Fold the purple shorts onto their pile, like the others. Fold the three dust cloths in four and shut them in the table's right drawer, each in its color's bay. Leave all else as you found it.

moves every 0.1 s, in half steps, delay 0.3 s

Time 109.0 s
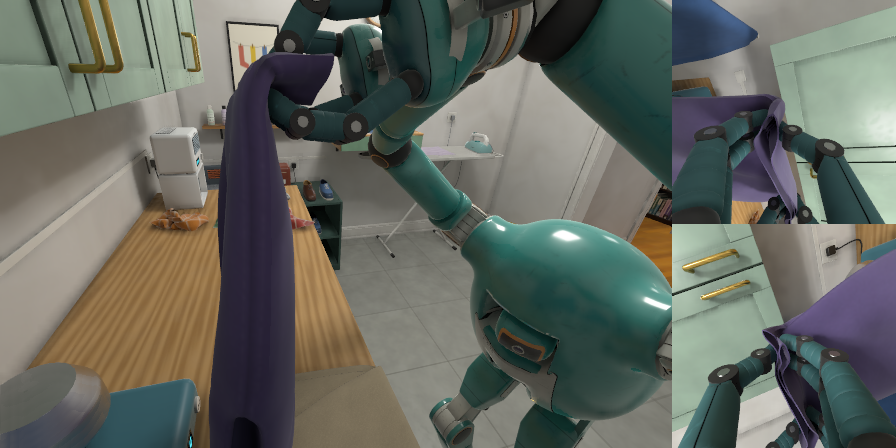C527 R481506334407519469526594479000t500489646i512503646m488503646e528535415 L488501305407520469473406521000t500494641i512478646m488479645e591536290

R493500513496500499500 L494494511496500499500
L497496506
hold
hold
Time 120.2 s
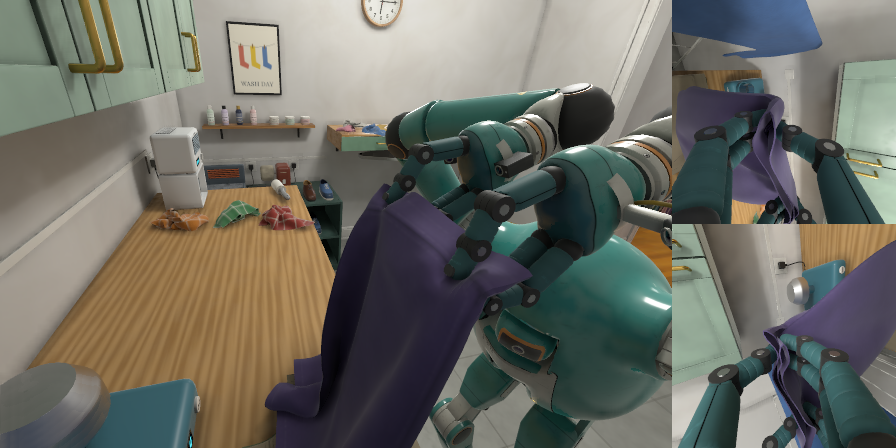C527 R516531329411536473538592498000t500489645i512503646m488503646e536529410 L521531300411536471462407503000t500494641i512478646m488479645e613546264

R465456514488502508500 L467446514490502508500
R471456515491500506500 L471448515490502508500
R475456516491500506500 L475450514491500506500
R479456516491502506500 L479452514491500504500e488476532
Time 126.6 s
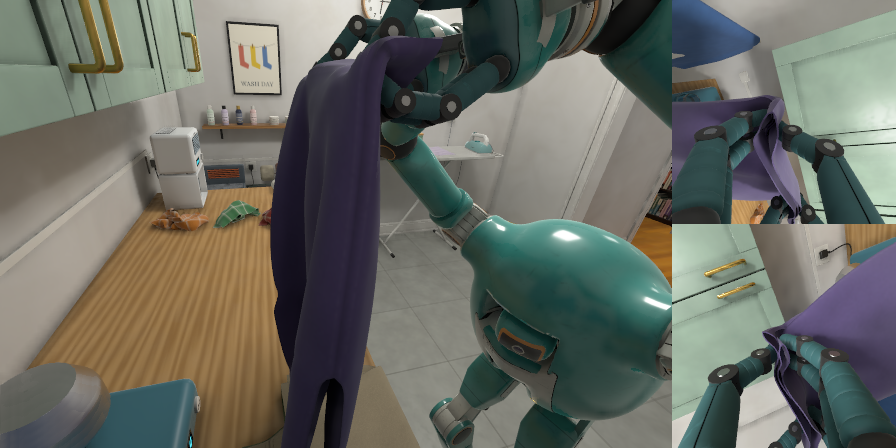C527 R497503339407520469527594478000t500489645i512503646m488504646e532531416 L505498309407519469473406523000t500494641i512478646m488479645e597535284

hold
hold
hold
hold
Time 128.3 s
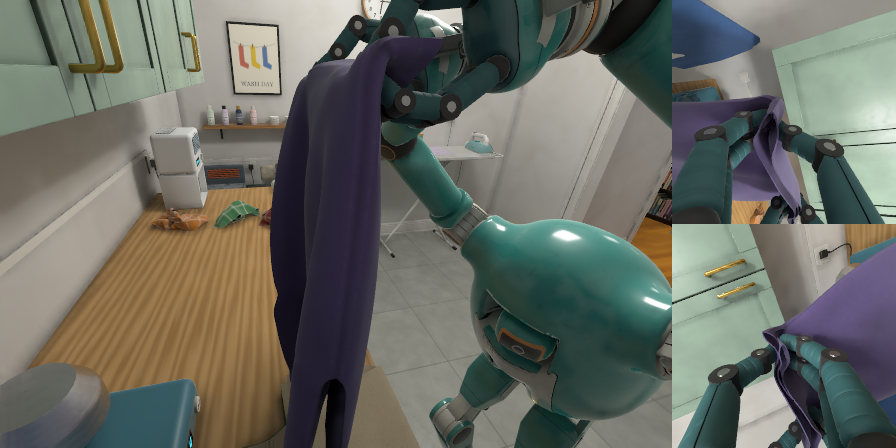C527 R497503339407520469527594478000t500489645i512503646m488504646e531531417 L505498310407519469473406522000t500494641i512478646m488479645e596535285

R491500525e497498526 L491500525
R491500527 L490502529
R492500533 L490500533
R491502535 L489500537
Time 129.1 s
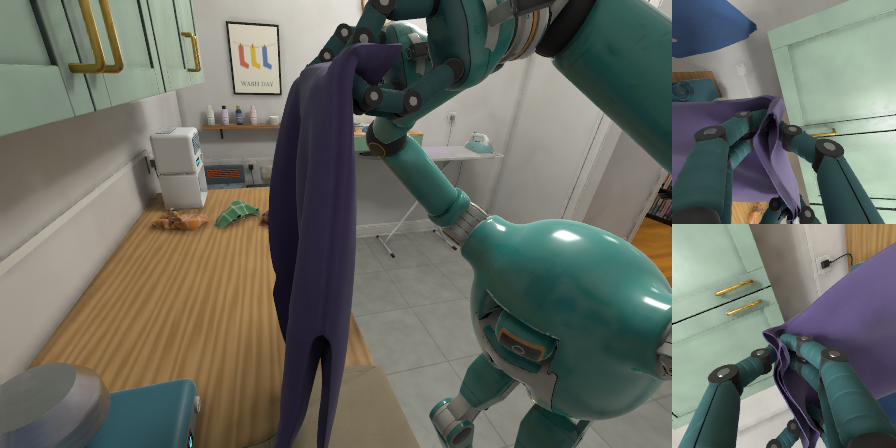C527 R494503352407520469527594478000t500489645i512503646m488504646e528533429 L500498323407519469473406523000t500494641i512478646m488479645e591533294

R487502544 L487502544
R487502544 L487502544
R487504546 L487502546
R487504548 L487502548500500500500
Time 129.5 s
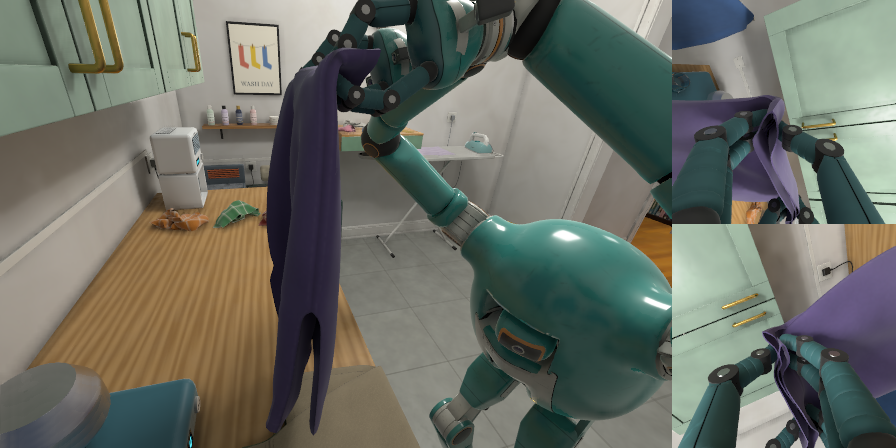C527 R491504360407520469527594478000t500489645i512503646m488504646e526535435 L498499331407519469473406523000t500494641i512478646m488479645e589532300

R486504550 L489504549
R486504550 L489506549
R486506552 L486506552
R483508558 L483506558
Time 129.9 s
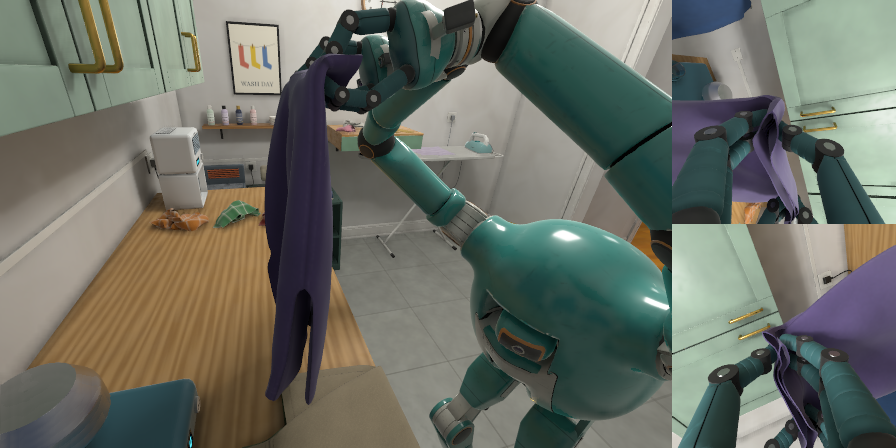C527 R488505371407520469527594478000t500489645i512503646m488504646e525538444 L495499341407520469473406522000t500494641i512478646m488479645e586531309

R484510562e508520556 L484508562
R486512563e511522559 L484512562
R486514563e510526557 L484514562
R484518560e510528555 L484518560
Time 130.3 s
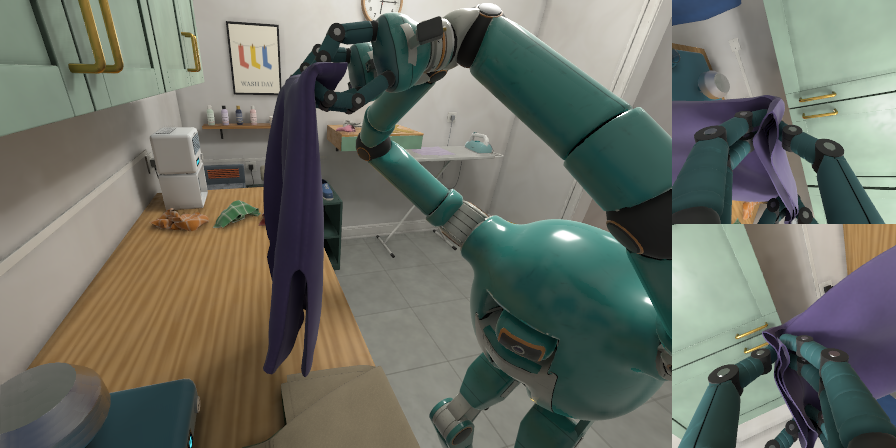C527 R484507384407520469527594478000t500489645i512503646m488504646e525544458 L491501355407520469473406522000t500494641i512478646m488479645e583530323

R486520554 L486520554
R487522548 L489522547
R490522541 L491524539
R492526531 L492528529
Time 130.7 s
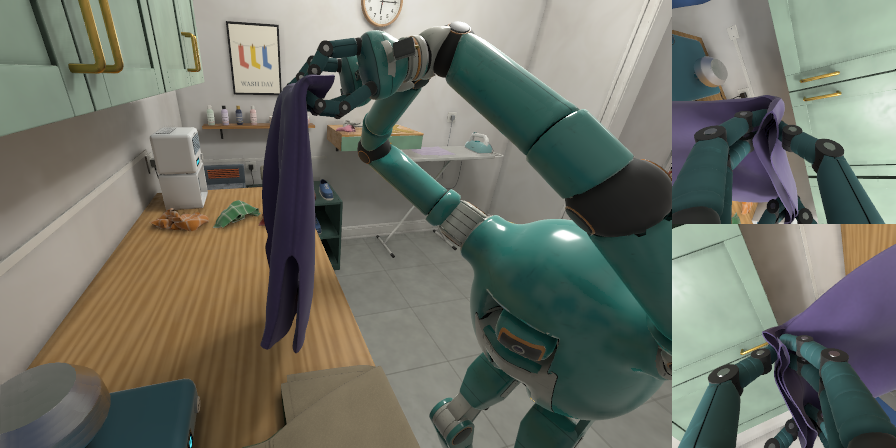C527 R481510396407520469527594478000t500489645i512503646m488504646e527548467 L488504367407520469473406522000t500494641i512478646m488479645e582532333

R494538523 L494540521
R495550515 L495550515
R496552509 L498552510
R497544504 L501546504
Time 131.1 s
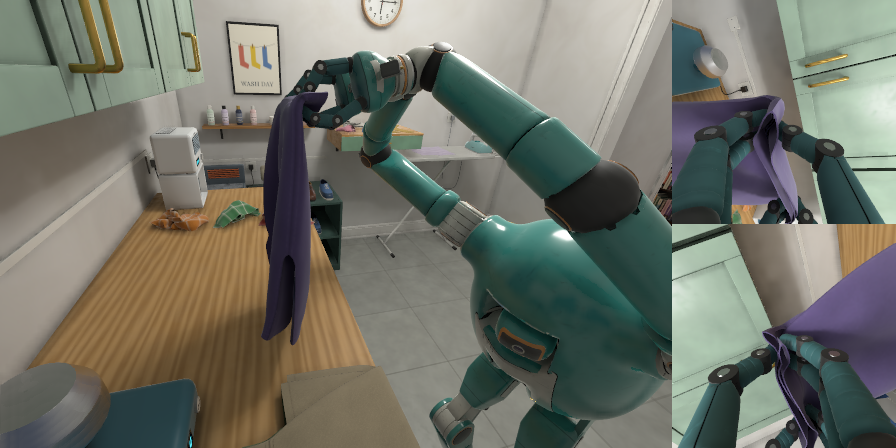C527 R479516404407520469527594478000t500489645i512503646m488504646e530554476 L486510375407519469473406522000t500494641i512478646m488479645e581534341

R502532488 L505534487500498498500
R508522471500500498500 L508522467501498496500
R513516454501500496500 L513514452501500496500
R516512446501500496500 L515510444501500496500
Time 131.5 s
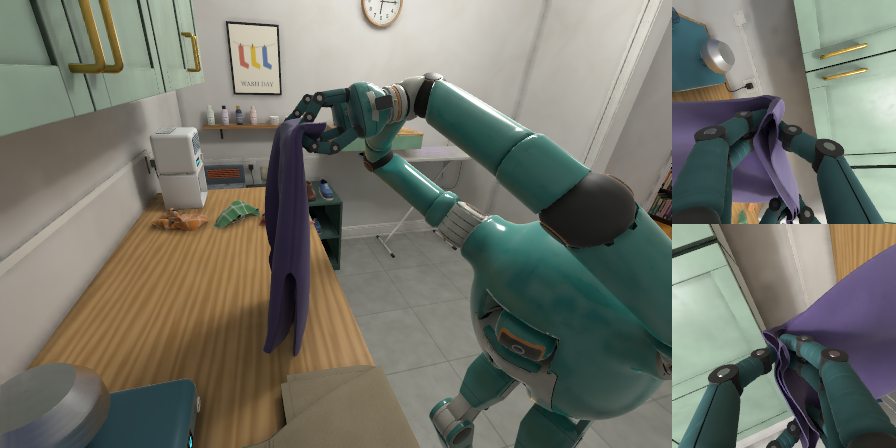C527 R479526406407520469527594478000t500489645i512503646m488504646e533559484 L485521376407519469473406522000t500494641i512478646m488479645e577537336

R516506448e479478459 L514504448501498496500
R513502454500500498500 L513500454
R512498459 L512498459
R509498461 L509500461
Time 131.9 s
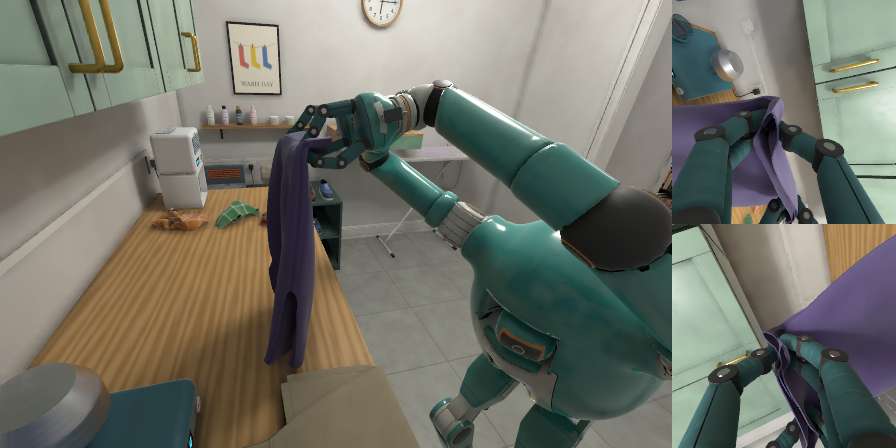C527 R482530394407522469529593479000t500489645i512503647m488504646e528556476 L488524364408522468470407521000t500494641i512478646m488479645e577537322

R509500465 L509500463
R510500467 L511500465
R510500469 L510500469
R510500471 L508500471
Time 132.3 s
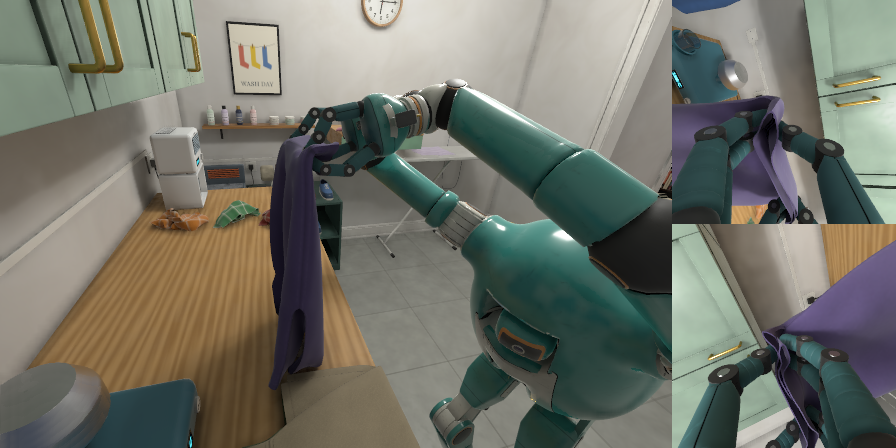C527 R484530387408523469530593479000t500489645i512503647m488504646e525553469 L490524357408523468470407521000t500494641i512478646m488479645e578537315

R507500475 L507500473
R506498477 L507500475
R506498479 L506500477
R506500481 L506500481
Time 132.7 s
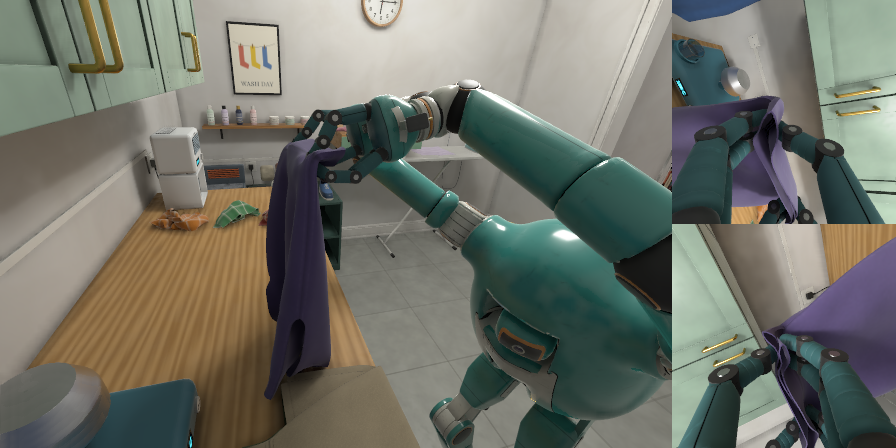C527 R486530379408523469530593479000t500489645i512503647m488504646e522551461 L492525349408523468470407521000t500494641i512478646m488479645e580538307

R504500489 L502500488
hold
hold
hold
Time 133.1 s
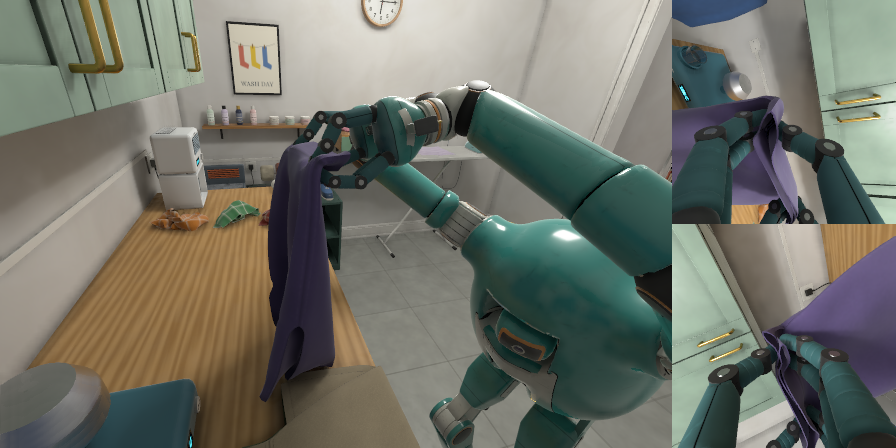C527 R487530375408523469530593479000t500489645i512503647m488504646e521549457 L493525345408523468470407521000t500494641i512478646m488479645e581538303

hold
hold
hold
hold
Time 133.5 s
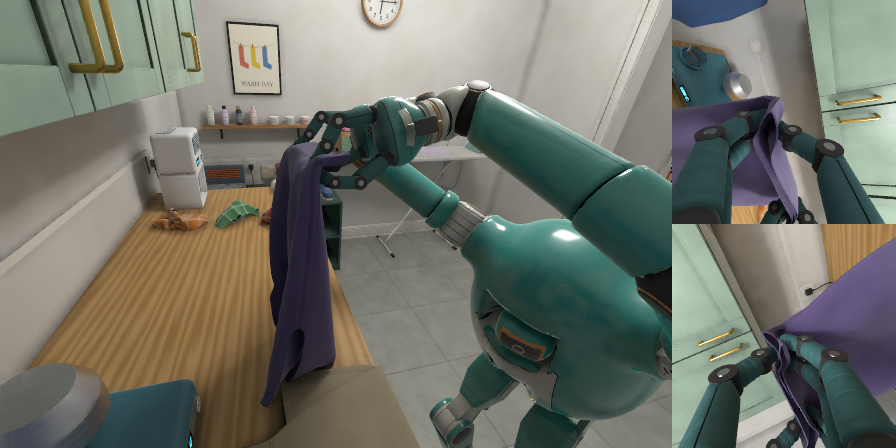C527 R487530375408523469530593479000t500489645i512503647m488504646e521549457 L493525345408523468469407521000t500494641i512478646m488479645e581538303

hold
hold
hold
hold
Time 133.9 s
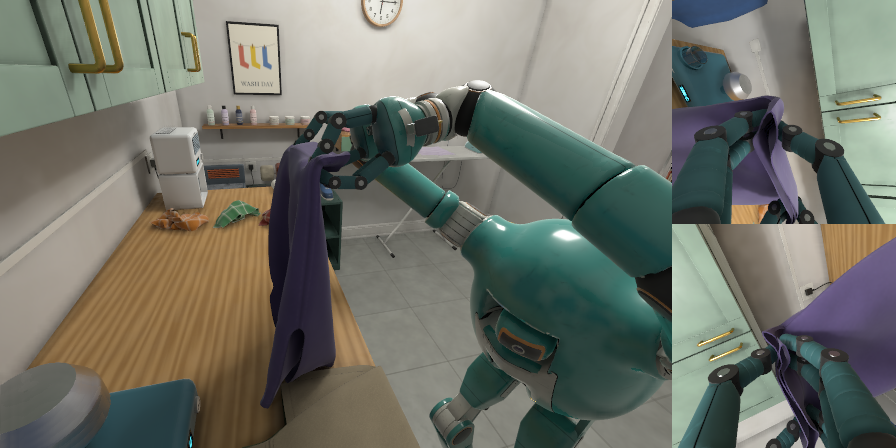C527 R487530375408523469530593479000t500489645i512503647m488504646e521549457 L493525345408523468469407521000t500494641i512478646m488479645e581538303

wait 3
R499494494 L501492494
R498488487 L500486488
R499486484 L499484482
R499486484 L499484482
R499486482 L499484482500502502500
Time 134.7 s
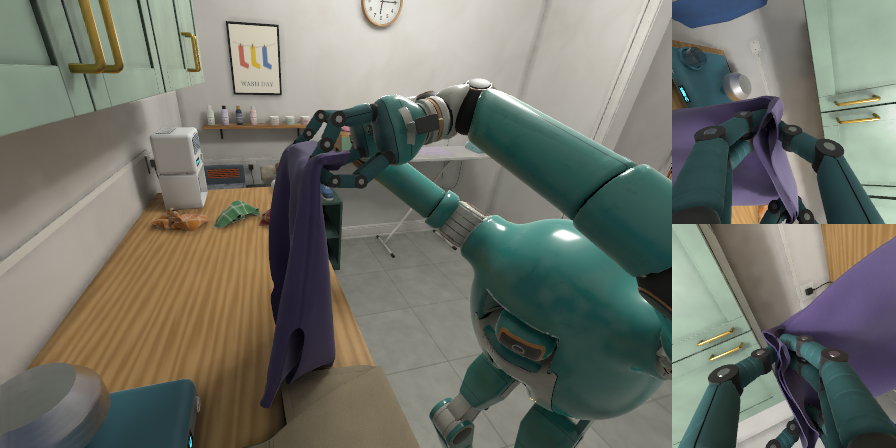C527 R487529374408523469530593479000t500489645i512503647m488504646e521549457 L493524345408523468469407521000t500494641i512478646m488479645e581538303

R497484481 L498484479
R498484477500498502500e503488482 L497484475
R497484475 L497482475
R497484475 L497482473
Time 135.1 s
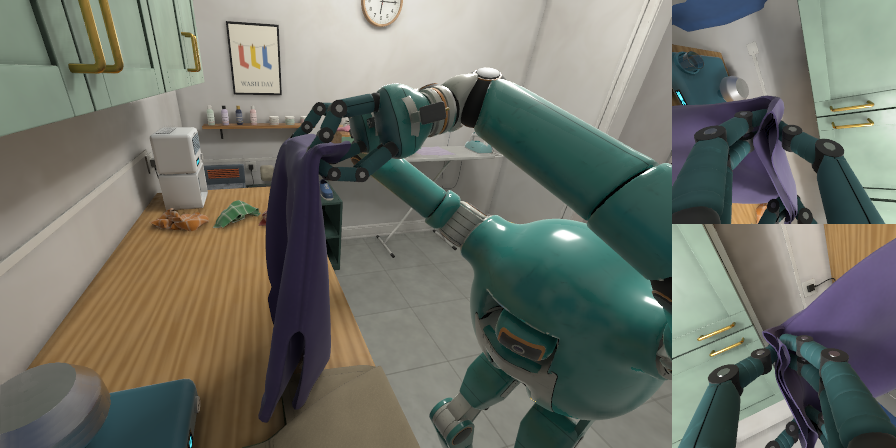C527 R487526370408523469530593479000t500489645i512503647m488504646e521547452 L493520341408522469470407522000t500494641i512478646m488479645e582538301

R495484473498500502500 L497484471
R495486471 L496488467500500502500
R494486468 L492488466
R490486466 L489488463
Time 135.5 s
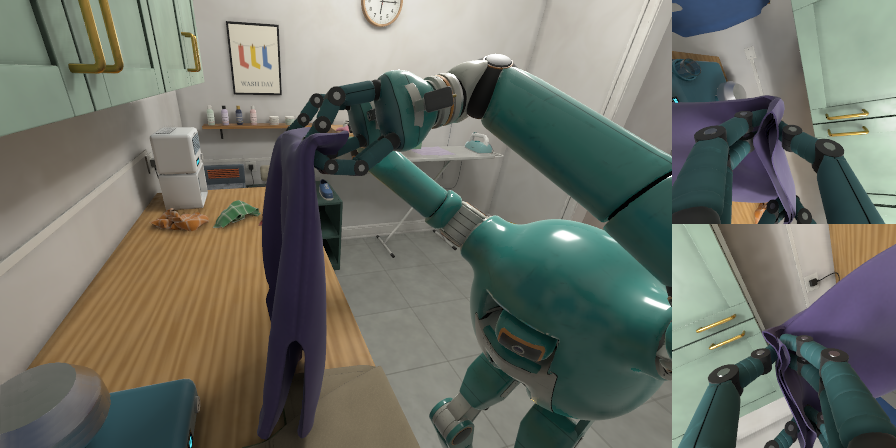C527 R486523365408522468530593479000t500489645i512503647m488504646e521545447 L492517335408522469470407522000t500494641i512478646m488479645e584538299

R488486465502500502500 L487488459502500500500
R487488463 L488488457
R487490459 L488490455
R491492460500500500500 L494496456502500500500
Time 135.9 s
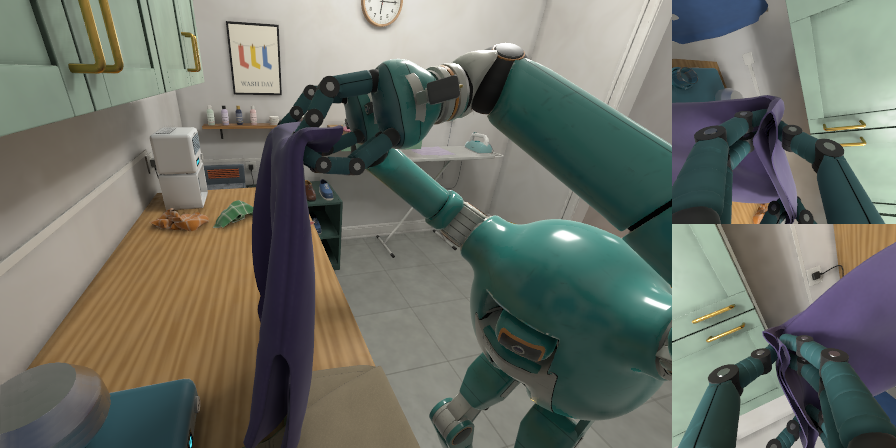C527 R484520357408522468529593479000t500489645i512503647m488504646e521543440 L490514327408522469471407521000t500494641i512478646m488479645e585539295

R495494460502500500500 L500500457
R502502460504500501500 L504510456504500501500
R506510458504500501500 L508520457506500501500e518512461
R508520459506500501500 L510530457506500499500
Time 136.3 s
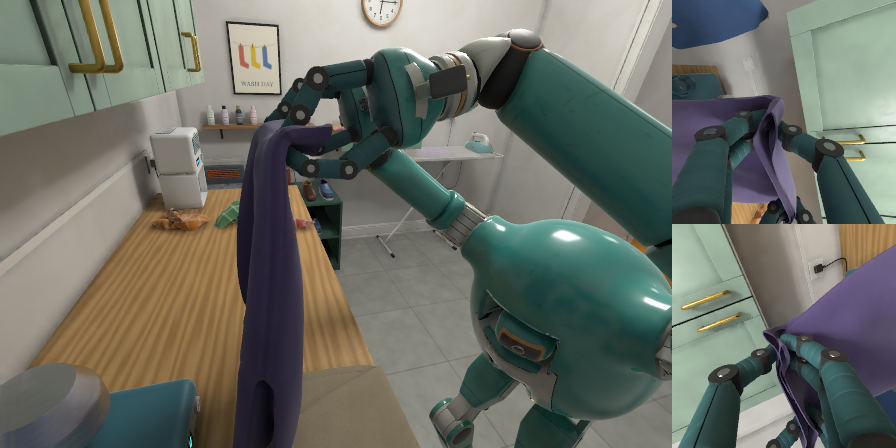C527 R481518348408522469529594480000t500489645i512503647m488504646e521541431 L488513318407522469471406520000t500494641i512478646m488479645e586540291

R510526459508500500500 L511534461506500499500
R513526462509500498500 L513536464509498498500
R519524465509498498500 L521532465509498498500
R529524467509498498500 L528532469509500498500
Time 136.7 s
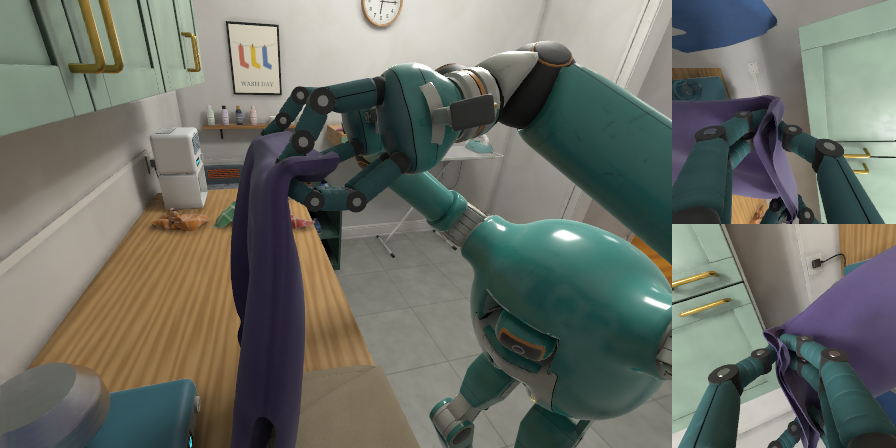C527 R483521339408523469529594484000t500489645i512503647m488504646e522540423 L490518309408524470471406516000t500494641i512478646m488479645e589543283

R537526468509498496500 L534534472509500496500
R540526471511498496500e515490472 L537534475511500496500
R541524475511500496500 L539534479511498496500
R543524480509500496500 L540534483509498496500
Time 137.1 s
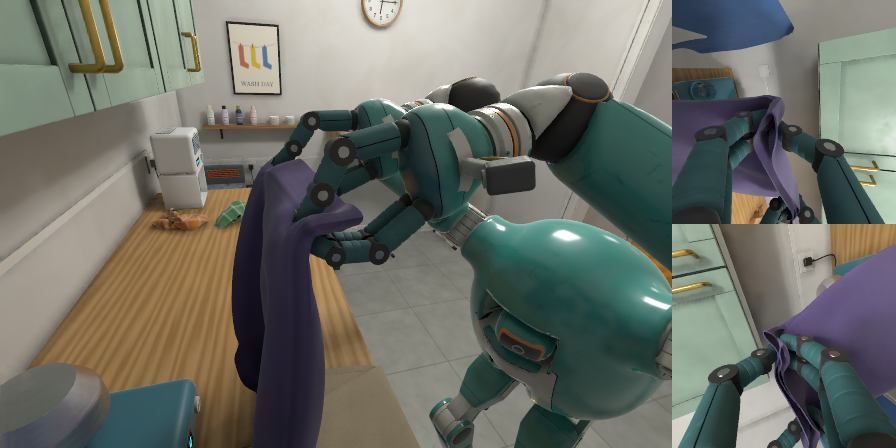C527 R488527331408527470531595491000t500489645i512503647m488504646e523541415 L495525301408527471469405509000t500494641i512478646m488479645e594548275

R542526484509498496500 L539532485509500496500
R541526487507498495500 L537532487507500493500
R543526488507500495500 L539530489507500493500
R543524488507500495500 L542530492507500495500
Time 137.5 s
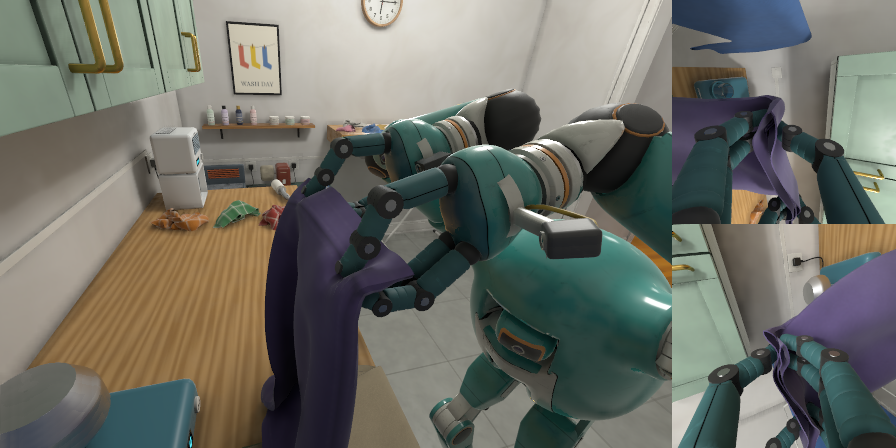C527 R497532326410532472534594498000t500489645i512504647m488504646e526539409 L503533297409532472467406502000t500494641i512478646m488479645e600552267

R545524490507500493500 L544530492507500495500
R546524494507500493500 L544530494507500493500e536504482
R545524496507500493500 L544530496505498493500
R543522500505500495500 L541526498505498493500
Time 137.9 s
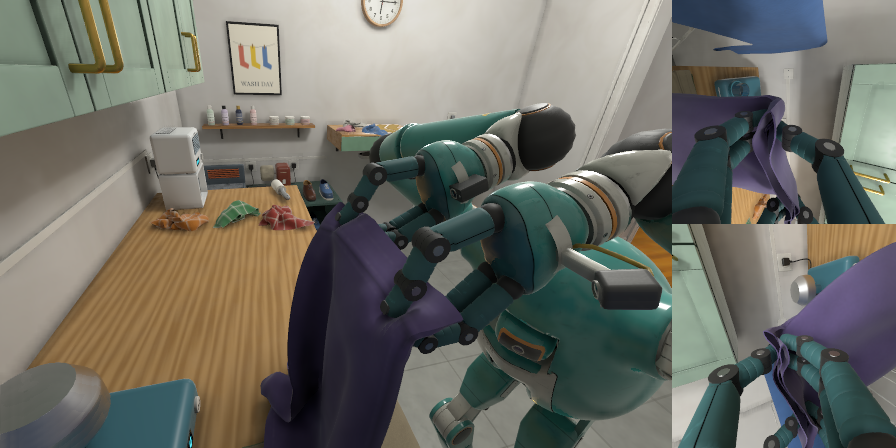C527 R506538323411537474537593504000t500489645i512504647m488504646e529539405 L512540294411537474463407497000t500494641i512478646m488479645e607555261

R542522502505500495500 L541526500507500493500
R540520504505500495500e515486495 L540524504505500495500
R538518503503500494500e520478502 L540522506503500494500
R537518507503500494500e515486499 L537520507503500494500
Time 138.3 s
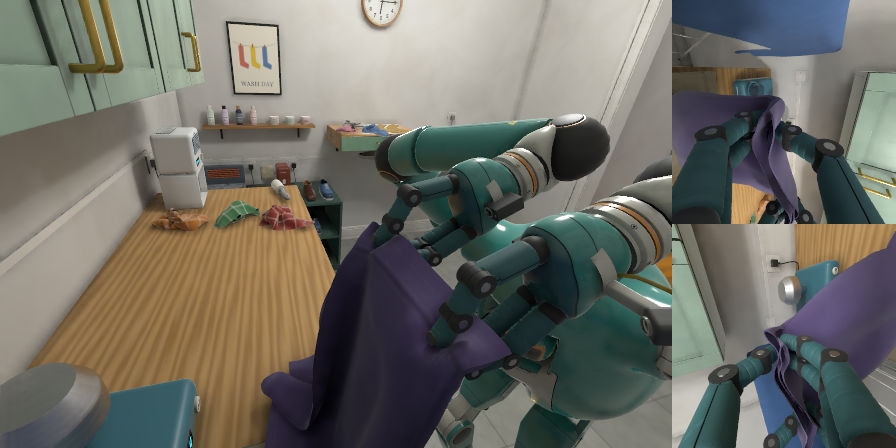C527 R517544323413543476542590509000t500489645i512504647m488504646e531538400 L523547294413543476458410491000t500494641i512478646m488479645e617557257

R537520507503500494500e509494494 L537520507503500494500
R535516507e515488499 L535520507503500494500
R535516507501500496500e518482501 L535518507
R535516507501500494500e515486499 L535516507501500496500
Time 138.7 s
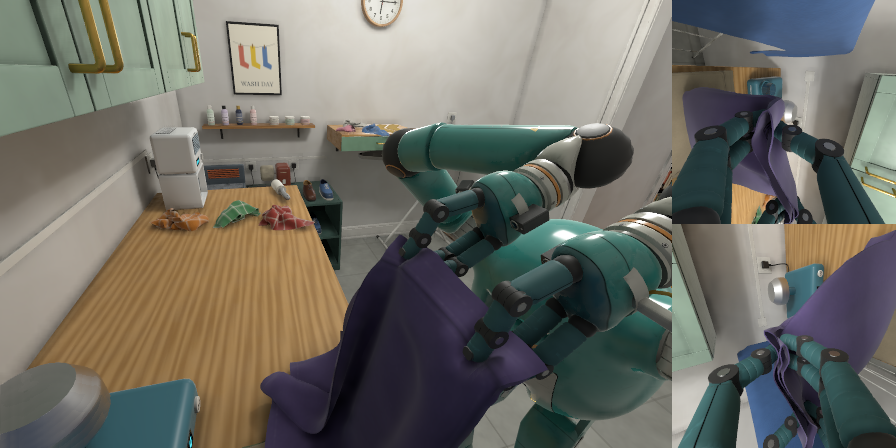C527 R524548324414546476545589511000t500489645i512504647m488504646e534535399 L531551295414546477456411490000t500494641i512478646m488479645e621557255

R533514506503500494500 L533516506501500494500
R531514508 L531516506503500494500
R529512508501500496500 L529514506503500496500
R529512506501500496500 L529512508501500496500
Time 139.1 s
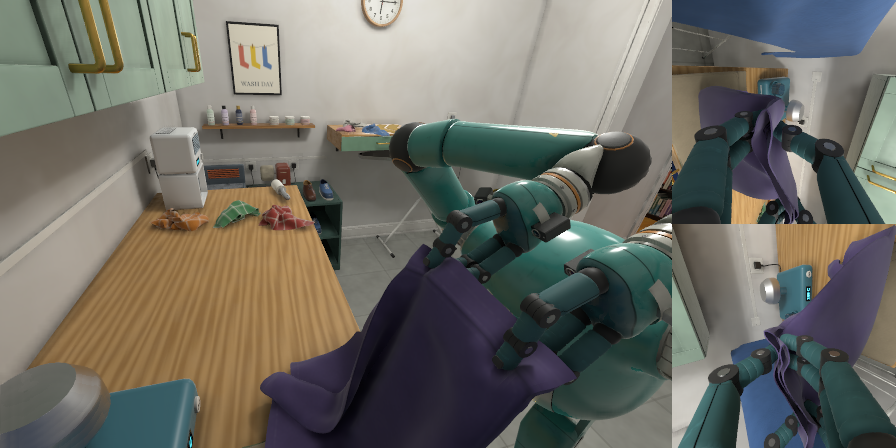C527 R532552326416549477548587511000t500489645i512504647m488504646e537532399 L539555296416549477453413489000t500494641i512478646m488479645e626558254

R528510505503500496500e511494496 L529512508501500496500
R525510507503500496500e515490499 L528510505503500496500
R523510506e512492500 L526510505
R524508504500500498500e511494498 L523508506500500498500
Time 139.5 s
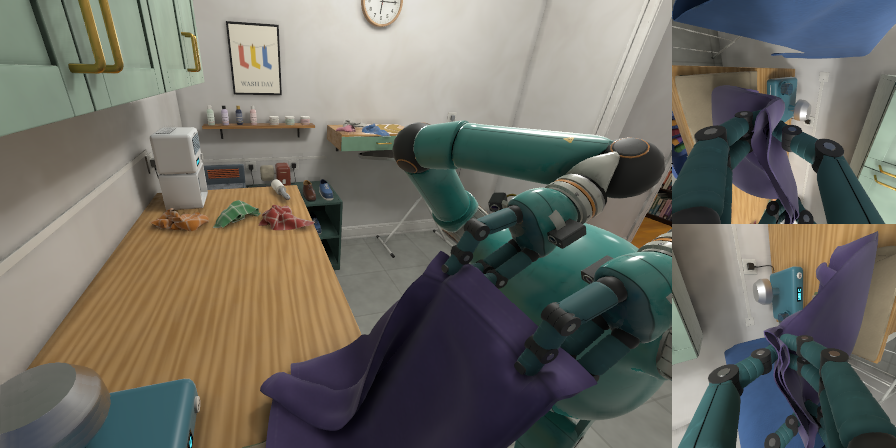C527 R539555327417551477550586513000t500489645i512504647m488504646e539532397 L545559298417551478450414488000t500494641i512478646m488479645e631558253

R522508504501500496500e509494498 L519508506501500496500
R520506504e509494498 L517508505
R515506505500500498500e506494499 L515506505
L510504502500500498500
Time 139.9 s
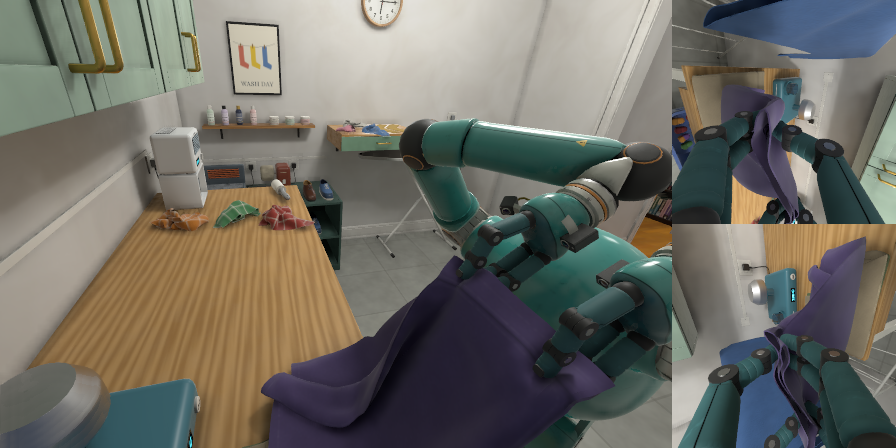C527 R544557328418553478551585513000t500489645i512504647m488504646e542531397 L551561299418553478449415487000t500494641i512478646m488479645e634558253

R502500500
hold
hold
hold
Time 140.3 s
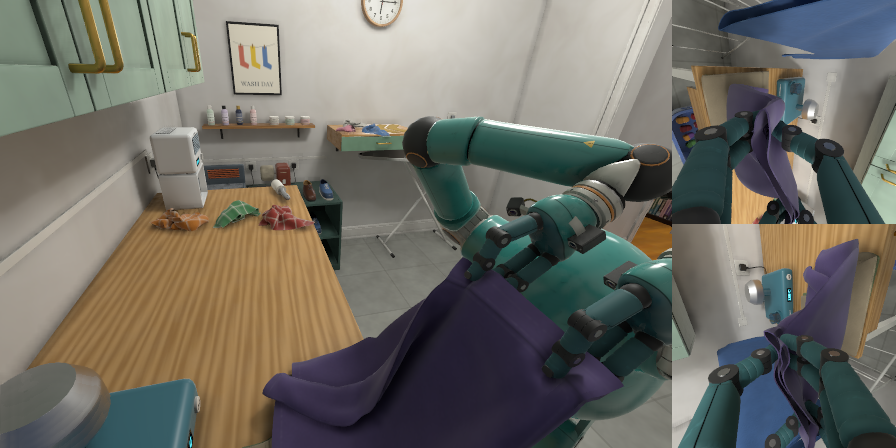C527 R547558329419554478552584514000t500489645i512504647m488504646e543529396 L553562300419554479447416486000t500494641i512478646m488479645e636558252

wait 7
R502500500500498498500 L504500503500498500500
R502500500500496498500 L506498503500496498500
R500502500500494500500 L506498503502494498500
R500502500500492500500 L507498503502492498500
R500500500500492500500 L509500504500492498500
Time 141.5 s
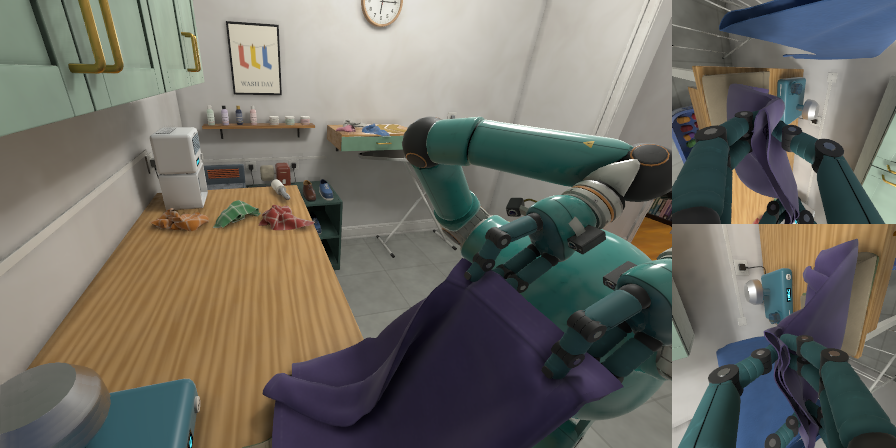C527 R547558329420555477553584514000t500489645i512504647m488504646e543530397 L554562300419555478447416486000t500494641i512478646m488479645e635558253

R500500500500492500500 L511498504500492498500
R500502500502490498500 L511498504500490498500
R500502502502490498500 L511498506500490498500
R500502502500490498500 L513500507501490496500
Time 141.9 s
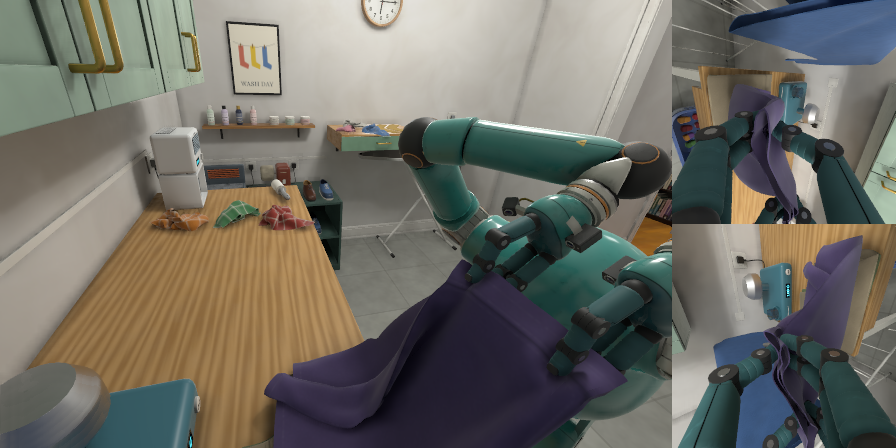C527 R547558329421555474552584517000t500489645i512504647m488504646e541530398 L555562301421556475447417482000t500494641i512478646m488479645e634556253

R500502500500490500500 L513498505501488496500
R500502500500490500500 L513498505502488498500
R500502500500488498500 L513498507502490498500
R502502500500488498500 L513498507501490496500
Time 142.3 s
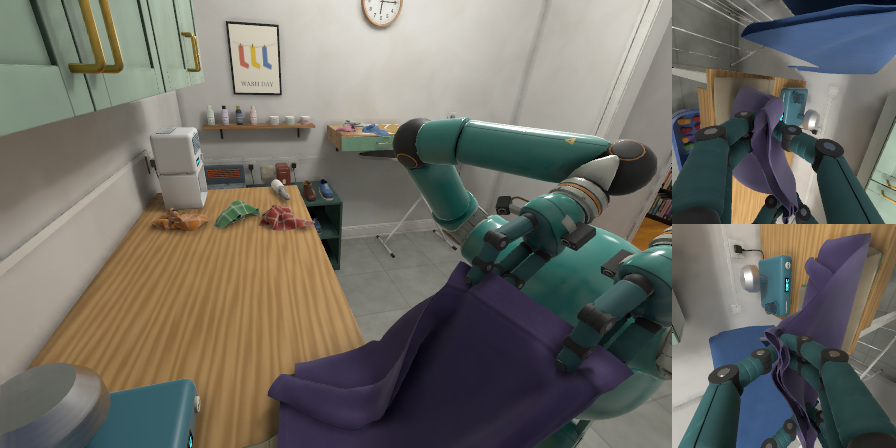C527 R547559329423556468552583522000t500489645i512504647m488504646e539531400 L558562302424558469447418478000t500494641i512478646m488479645e630554255

R500502500500490498500 L511498504501490496500
R500502500500490498500 L509498504500490498500
R500502500500492500500 L509500506500490498500e492484511
R500502500500492500500 L509500506500492498500e498484510
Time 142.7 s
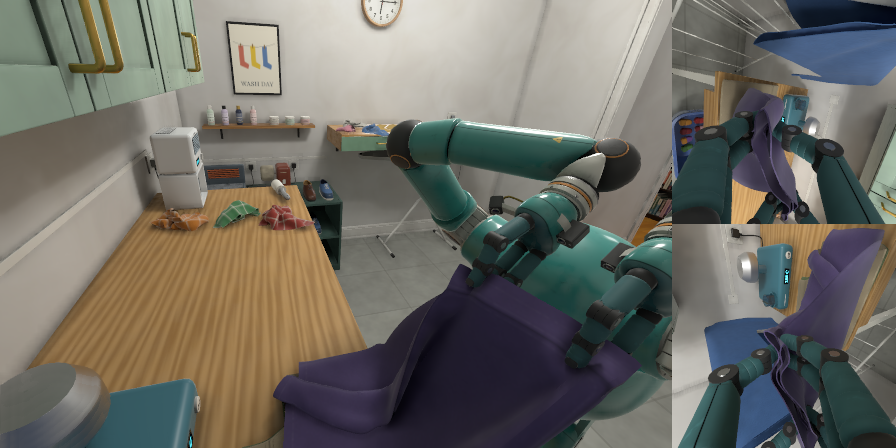C527 R547560329427557462550582526000t500489645i512504647m488504646e536532403 L561562303428559464447419473000t500494641i512478646m488478645e627551257

R500500500502492500500 L509498504500492498500e502484509
R500500500500494500500 L507498503502494498500e504484509
R500502500500496498500 L506500503502496498500e505488507
R500500500 L504500501
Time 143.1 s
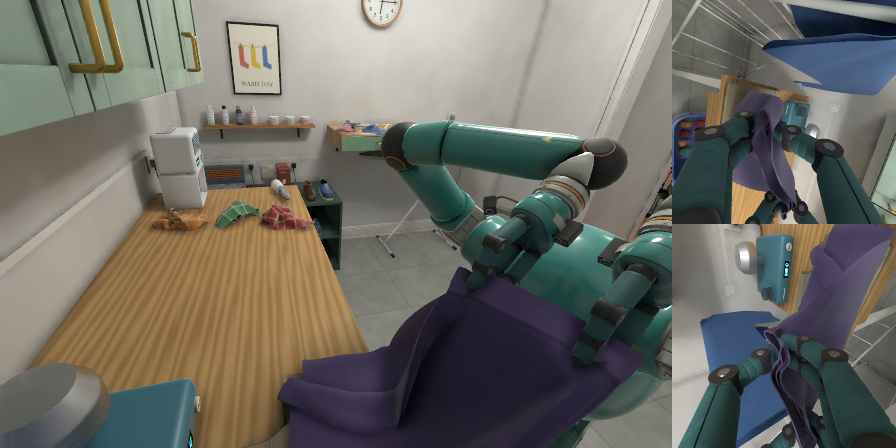C527 R547560329430557457549582530000t500489645i512504647m488504646e534533405 L563562304432561459448420469000t500493641i512478646m488478645e625548259

hold
hold
hold
hold
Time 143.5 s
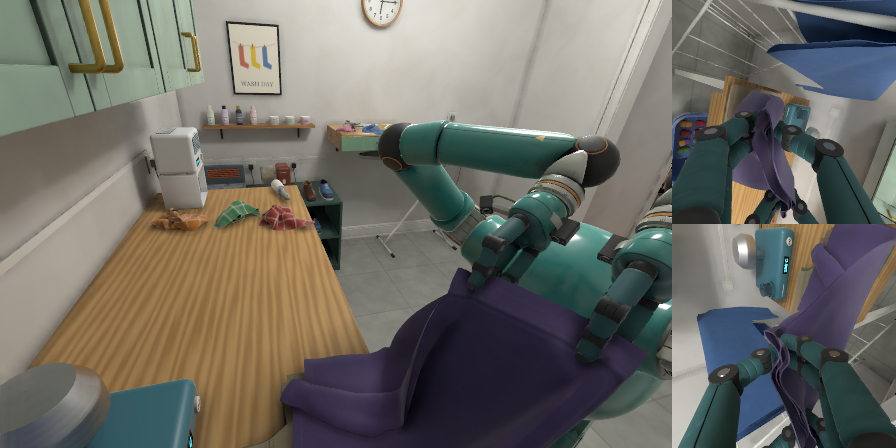C527 R547560329432558456548581532000t500489645i512504647m488504646e533534406 L564562304434562458448421466000t500493641i512478646m488478645e626545260

hold
R498502500
hold
R500500500
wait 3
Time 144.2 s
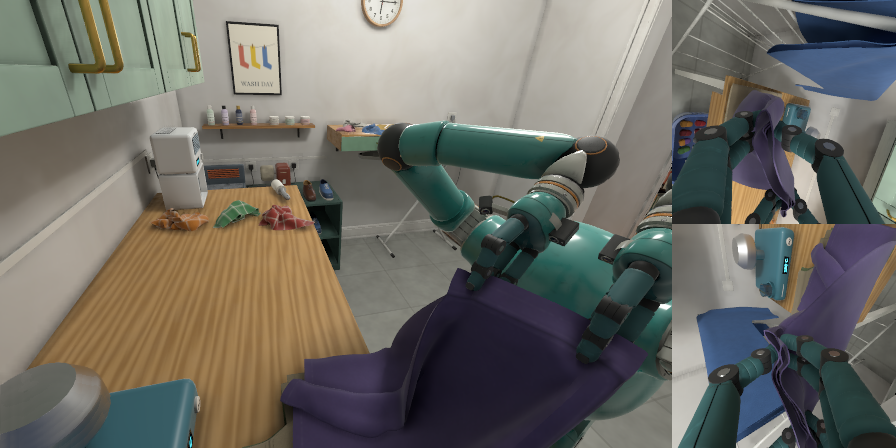C527 R546560328432558456549581532000t500489645i512504647m488504646e533534406 L564562304434562458448421466000t500493641i512478646m488478645e626545260

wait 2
R500500500500504502500 L496500499498502500500
R498500500500508502500 L491502496498506502500
R498500500500510502500 L485504493499512504500
R498500500500514502500 L483506493499514504500
R498500500500516502500 L481506492499516504500
R498498500498518502500 L477506492497518504500
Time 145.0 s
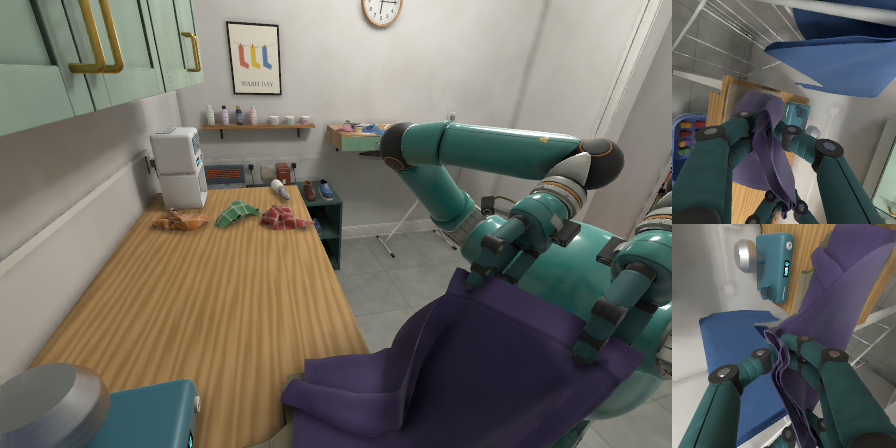C527 R546560329429557458549582530000t500489645i512504647m488504646e533533405 L562562304432561459448421469000t500493641i512478646m488478645e626546260

R496500499497518504500 L476506489497518506500
R496500499499518504500 L478508490499516506500
R496500499500516502500 L479506492499516504500
R498500500500514502500 L481504492497516504500
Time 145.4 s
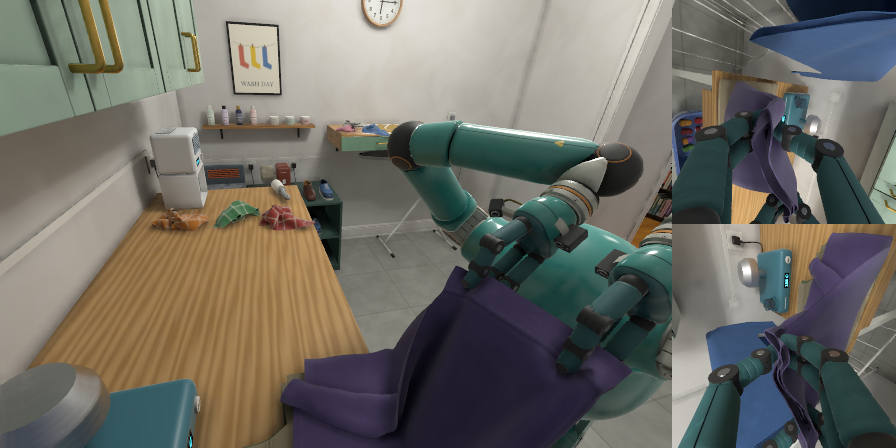C527 R545560329424556467551583522000t500489645i512504647m488504646e537532401 L558563302426558467447419477000t500494641i512478646m488478645e630551256

R498500500500512502500 L485504493497512504500
R498500500498510502500 L491504496499508504500
L494502497500504502500
L498502500500502500500
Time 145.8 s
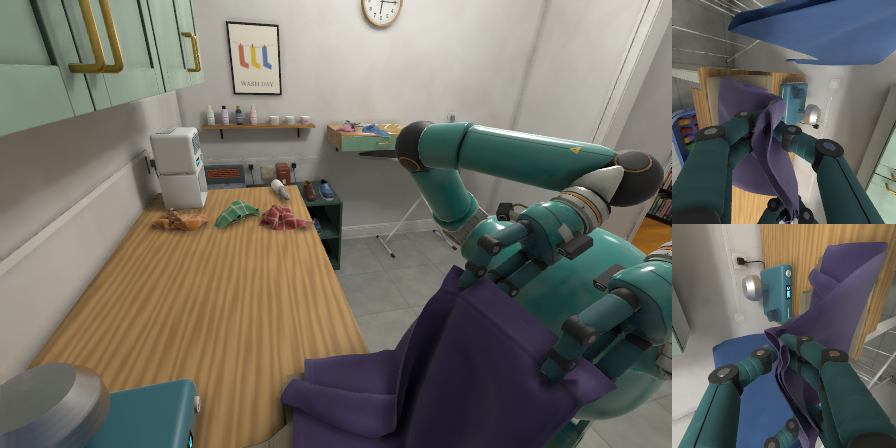C527 R544561329419554477552584516000t500489645i512504647m488504646e541531397 L553565300420555476447417485000t500494641i512478646m488479645e636557253

hold
L500500500
hold
L500500500500502500500t500484489i500519493m500518494
L499500506504506501500t500498497i500512496m500511497
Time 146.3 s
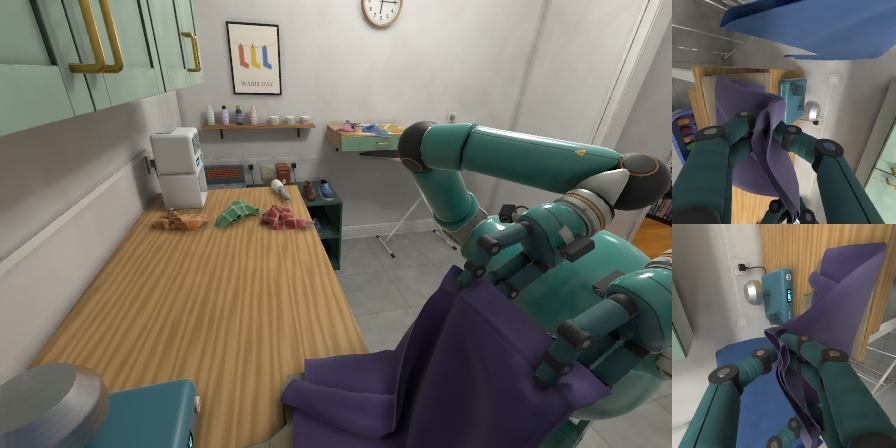C527 R544561329418554478552584514000t500489645i512504647m488504646e541531396 L552565300419554478447416486000t500494641i512478646m488479645e637557253

L498502510506510501500t500522504i500500499m500500499
L497502514507514503500t500529504i500494501m500494501
L497504518511516504500t500530503i500491501m500491501
L496502520514520503500t500520501i500493501
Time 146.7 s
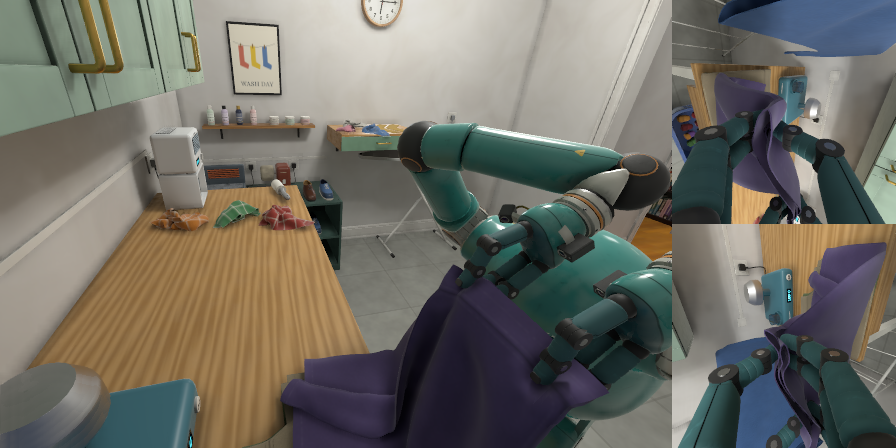C527 R544561329419554478552584514000t500489645i512504647m488504646e541531396 L552565301418555481447416486000t500496641i512479646m488479646e638558253

L494502519514522503500t500510500m500497500
L492500521513524505500t500503500
L492498523515524505500
L492498521516522503500
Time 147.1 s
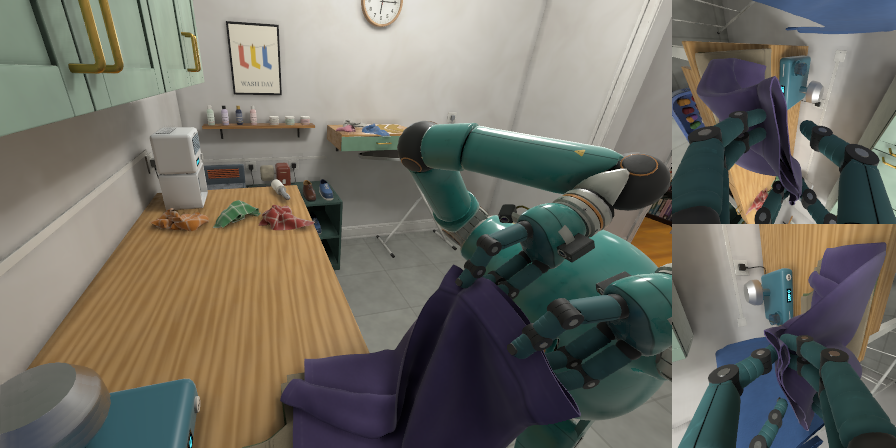C527 R544561329419554478552584514000t500489645i512504647m488504646e541531396 L551566305416554497447416486039t500528645i512472646m488472646e643560252

L490498519514522503500
L491498517511520504500
L491496515511518504500
L493498513510514502500
